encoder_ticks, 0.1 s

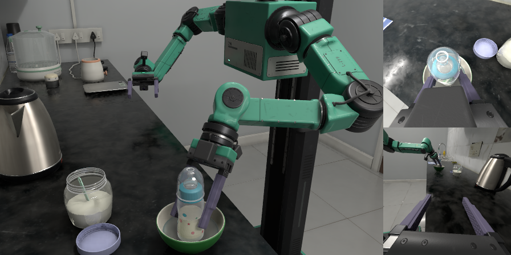R joints 73 88 -118 103 3 55 -134, 400 -191 104, 26 94 -23, 96 -27 0, 80. L joints -14 58 1 118 21 -72 63, 475 448 62, 52 37 -77, 57 -82 0, 48. Torso joints 781. Camera 656 912 441, -34 -86 -38, -93 37 0
2880,3049,702,3216,2078,2674,521,80,1889,2709,2062,3394,2290,1225,2765,48,781

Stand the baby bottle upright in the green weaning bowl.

2880,3049,701,3216,2078,2674,521,80,1888,2708,2061,3393,2287,1227,2766,44,781
